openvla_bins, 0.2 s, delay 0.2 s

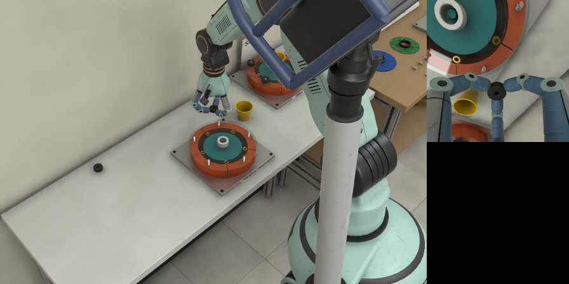R 0 -91 1496, -1 69 72, -69 -53 50, 22, tips 0 -20 132, 15 9 132, -17 9 132. Base. Camera 1932, 1 -69 -72

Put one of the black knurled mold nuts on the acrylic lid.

131 133 127 128 128 128 13 128 128 128 128 128 128 128 128 128 128 128 128
